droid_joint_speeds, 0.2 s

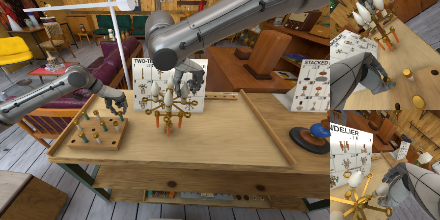R joints 124 40 -98 118 104 -98 155, 548 -59 1060, 0 0 -100, 47 -88 0, 46, tips 13 19 134, 25 82 135, 7 82 135, -11 44 71. L joints 46 68 -35 116 98 -69 -24, 580 247 903, 0 0 -100, -26 97 0, 9, tips 15 -32 135, 17 -66 136, 7 -47 80, -11 -44 70. Torso joints 627. Base. Camera 139 5 1332, 74 3 -67, 4 -100 0

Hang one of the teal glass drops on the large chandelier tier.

[0.00, 0.00, 0.00, 0.00, 0.00, 0.00, 0.00, 0.55, 0.000, 0.000, 0.000, 0.000, 0.000, 0.000, 0.000, 0.000, 0.000, 0.000, 0.000, 0.000, 0.00, 0.00, 0.00, 0.00, 0.00, 0.00, 0.00, 1.00, 0.004, -0.034, -0.010, 0.006, 0.022, -0.011, 0.000, 0.000, -0.010, 0.000, 0.000, -0.005, 0.000, 0.000, 0.000, 0.00]
